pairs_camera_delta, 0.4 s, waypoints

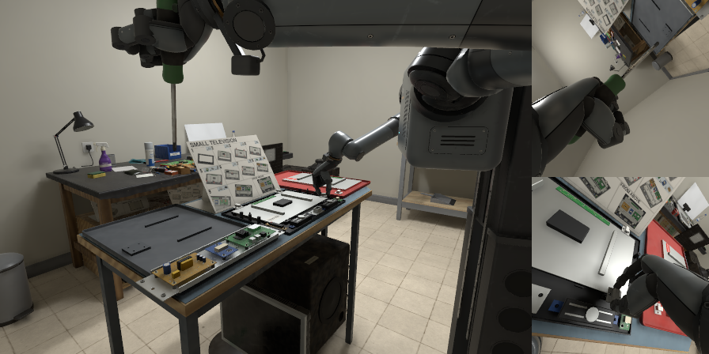R 237 62 1178, 16 98 13, -59 -1 81, 10, tips 16 26 124, 25 60 125, 6 45 63, -14 43 56. L -190 -164 364, -98 16 -9, 11 8 -99, 0, tips 23 -35 94, 25 -44 66, 6 -38 65, -13 -38 60. Base. Camera 370, -1 -98 -22

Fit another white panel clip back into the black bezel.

R: position x=+0 y=+7 z=+0 rotation rx=-0.4 ry=+0.0 rz=+0.0 grip=-10 thumb thumb_x=+2 thumb_y=+11 thumb_z=-2 index index_x=-1 index_y=-9 index_z=-3 middle middle_x=+0 middle_y=+0 middle_z=+0 ring ring_x=+0 ring_y=+0 ring_z=+0 | L: position x=+0 y=+0 z=+0 rotation rx=+0.0 ry=+0.0 rz=-0.1 thumb thumb_x=+0 thumb_y=-1 thumb_z=+0 index index_x=+0 index_y=-1 index_z=-2 middle middle_x=+0 middle_y=+1 middle_z=-6 ring ring_x=+0 ring_y=+0 ring_z=+0 | base forward=+0 left=+0 turn_left=+0.0
